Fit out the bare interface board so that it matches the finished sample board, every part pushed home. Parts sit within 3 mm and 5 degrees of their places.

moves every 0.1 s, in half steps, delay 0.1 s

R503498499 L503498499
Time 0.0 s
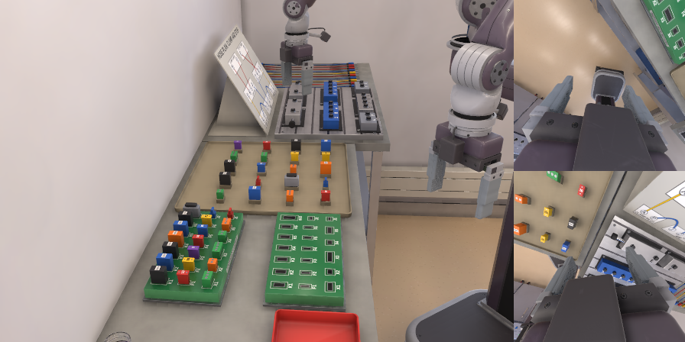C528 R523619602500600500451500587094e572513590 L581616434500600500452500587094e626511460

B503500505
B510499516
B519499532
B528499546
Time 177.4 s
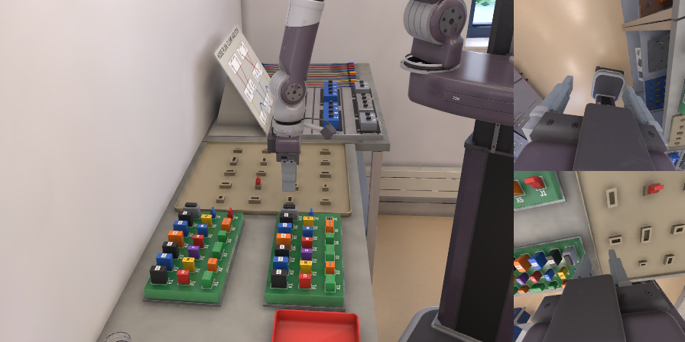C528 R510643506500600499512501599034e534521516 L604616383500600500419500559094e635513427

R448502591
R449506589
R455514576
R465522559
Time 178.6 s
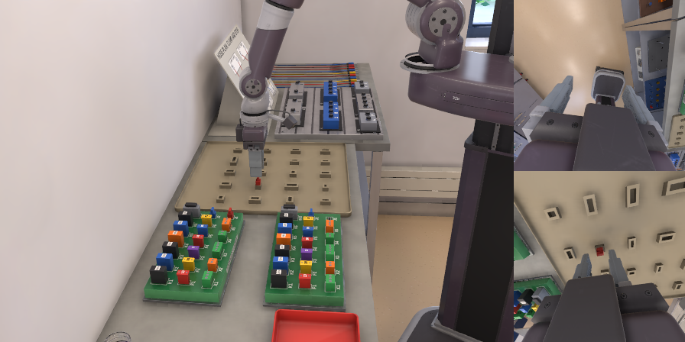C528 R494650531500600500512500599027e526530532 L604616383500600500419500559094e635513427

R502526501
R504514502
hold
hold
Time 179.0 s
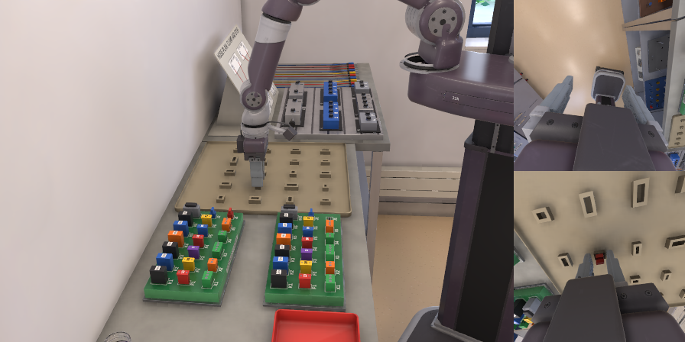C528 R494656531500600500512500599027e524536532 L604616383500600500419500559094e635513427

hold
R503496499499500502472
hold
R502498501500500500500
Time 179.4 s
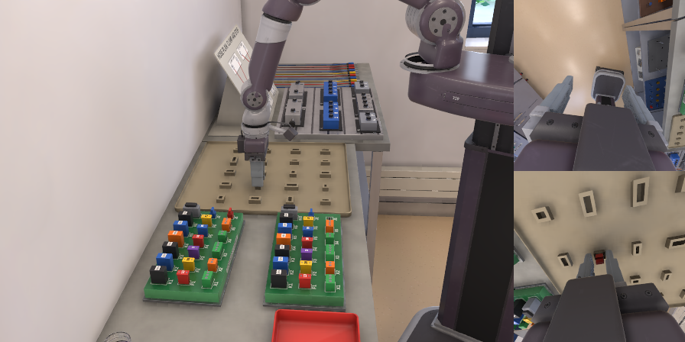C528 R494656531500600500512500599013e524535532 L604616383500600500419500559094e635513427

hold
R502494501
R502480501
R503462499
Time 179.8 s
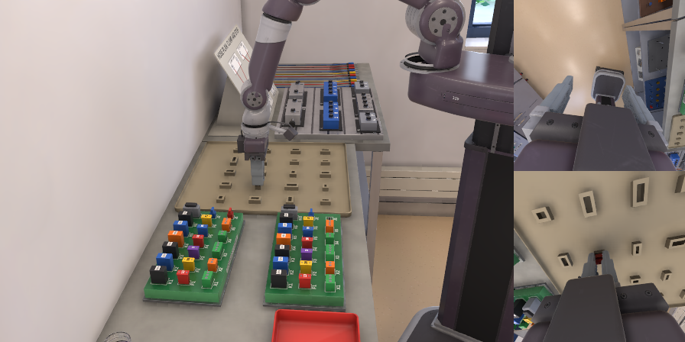C528 R494656531500600500512500599013e524535532 L604616383500600500419500559094e635514427

R512442488
R526432472
R544448447
R560470426
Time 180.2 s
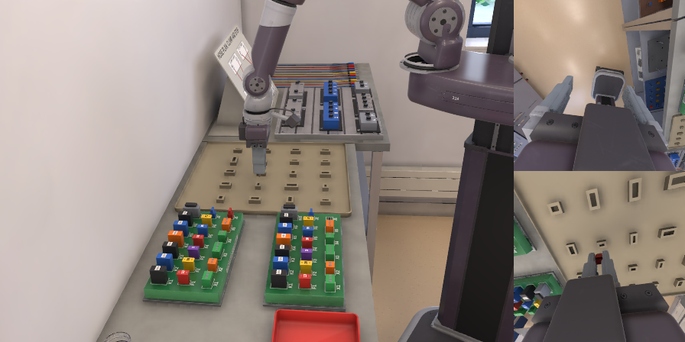C528 R497643527499600500512500599013e530523528 L604616384500600500419500559094e635514427

R566490416
R570498413
R571502416
R573502417
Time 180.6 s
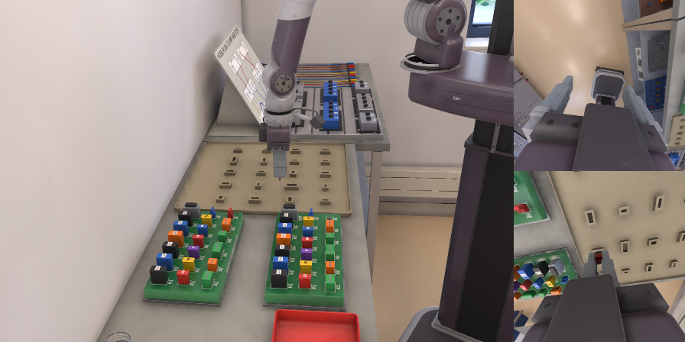C528 R509641511499600501512499599013e535519518 L604616383500600500419500559094e635514427

R574502415
R571502416
R563506423
R554514434
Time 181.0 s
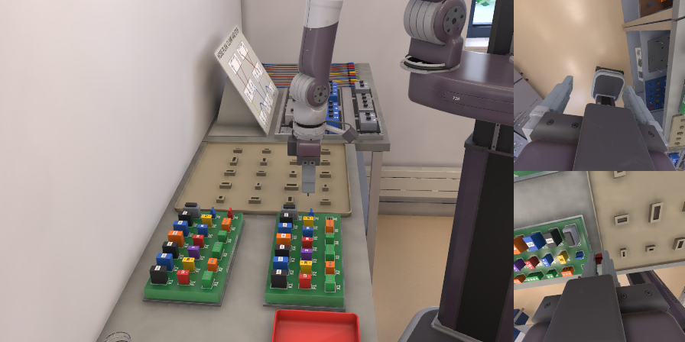C528 R526642491499600501512499599013e545518500 L605616383500600500419500559094e635513427

R538522454
R523524473
R511520490
R505512498
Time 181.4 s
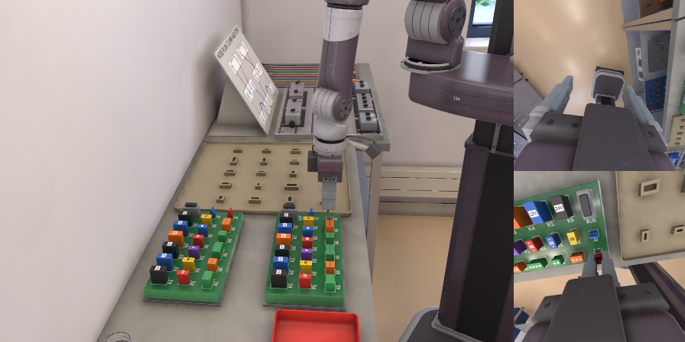C528 R533647482500600500512500599013e547522494 L605616383500600500419500559094e635513427

R502506501
hold
R502498501
hold
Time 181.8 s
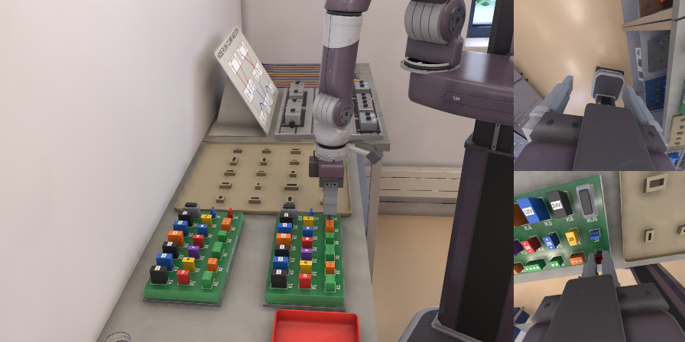C528 R533648482500600500512500599013e547523493 L605616383500600500419500559094e635513427

hold
R502502501
R502506501
R501512498
R501518498
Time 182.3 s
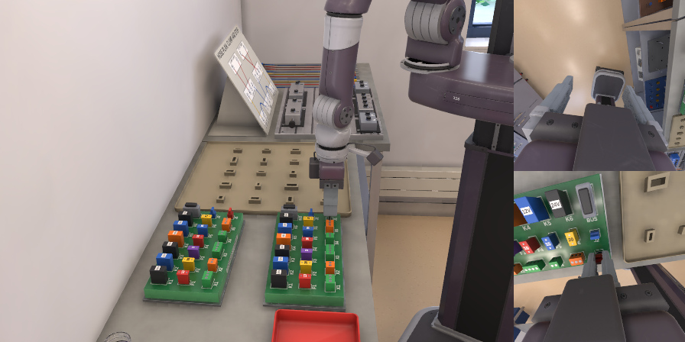C528 R533649482500600500512500599013e547524493 L605616383500600500419500559094e635513427

R502522501
R502526501
R502520501
R500514500
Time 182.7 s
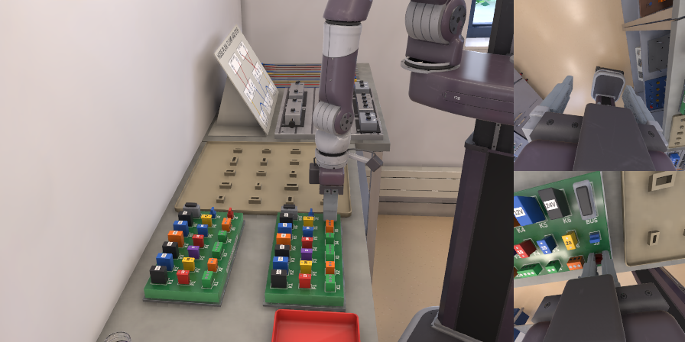C528 R533652482500600500512500599013e546527492 L605615383500600500419500559094e635513427

R500508500
R500502500
hold
hold
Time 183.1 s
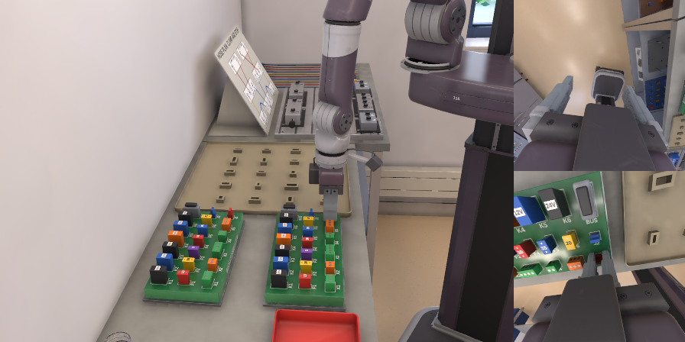C528 R533652482500600500512500599013e546527492 L604616383500600500419500559094e635514427

hold
R502498501500500500500
hold
hold
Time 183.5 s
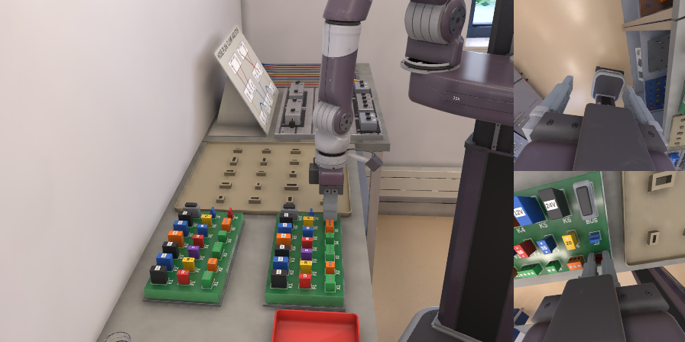C528 R533652482500600500512500599013e546527492 L605616383500600500419500559094e635514427

hold
R502498501500500500515
R502498501500500500511
hold
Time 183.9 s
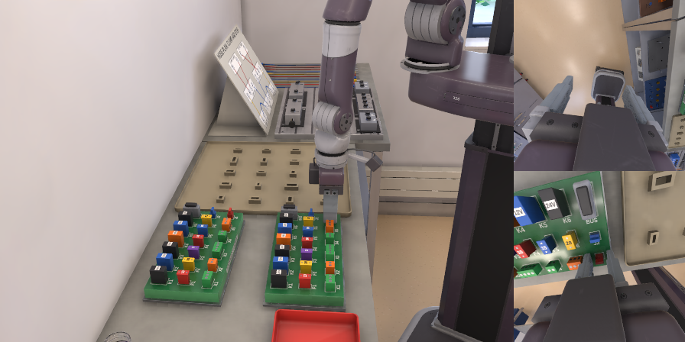C528 R533652482500600501512499599028e546527492 L605616383500600500419500559094e635513427

hold
R502490501
R503468499499500502500
R501446498
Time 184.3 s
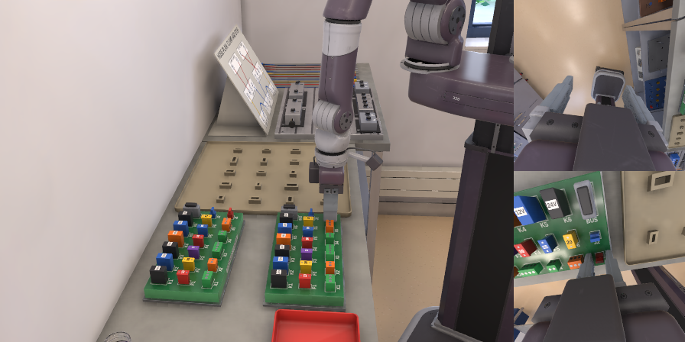C528 R533651482500600500512500599024e546526492 L604616383500600500419500559094e635513427

R504430500
R510424502
R523424502
R536430499
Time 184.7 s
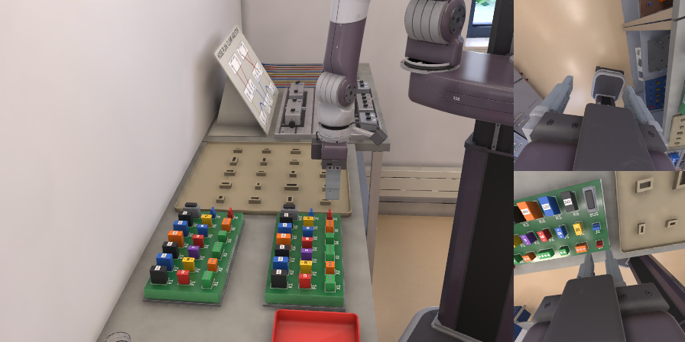C528 R536634482499600500512500599024e554511497 L605616383500600500419500559094e635513427

R546440495
R546454495
R537468497
R525480498
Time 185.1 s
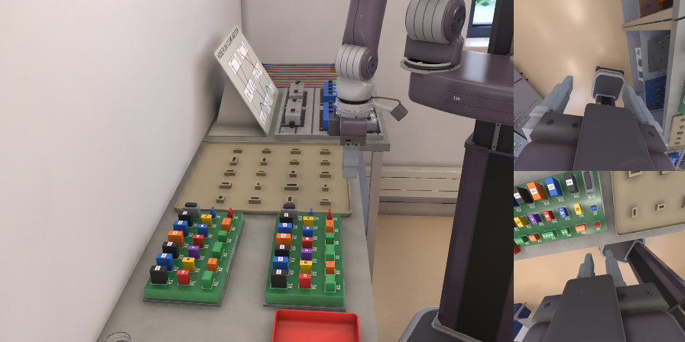C528 R544623480499600500512500599024e563502500 L605616383500600500419500559094e635514427

hold
hold
R501498503
hold
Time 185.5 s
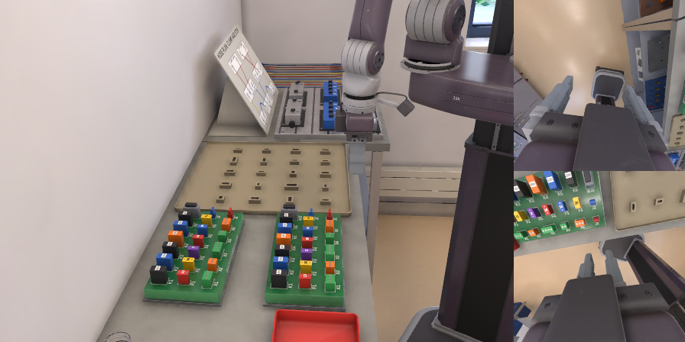C528 R546622480500600500512500599024e564501500 L605616383500600500419500559094e635514427

hold
hold
hold
hold
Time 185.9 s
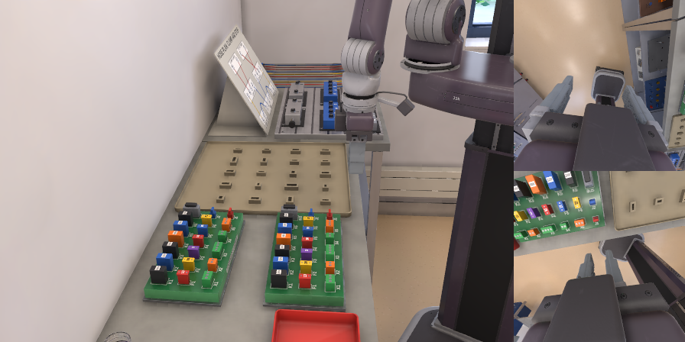C528 R546622480500600500512500599024e564501500 L605616383500600500419500559094e635513427

hold
hold
hold
hold
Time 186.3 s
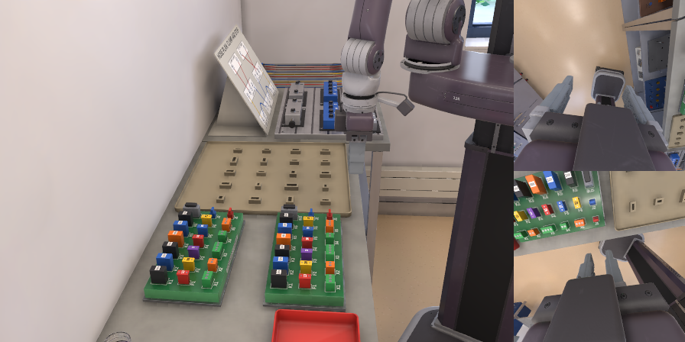C528 R546622480500600500512500599024e564501500 L605616383500600500419500559094e635513427

done
